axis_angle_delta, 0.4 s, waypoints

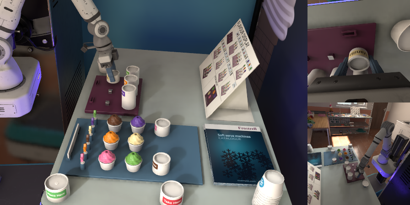R 497 66 51, 26 -3 -97, 14 99 1, 55. Camera 495 -1275 853, 11 81 -57, 99 -10 6

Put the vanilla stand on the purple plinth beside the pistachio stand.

position: 0.0 -0.1 -1.0; rotation: -0.52 0.82 0.23 0.3; gripper: 4.5
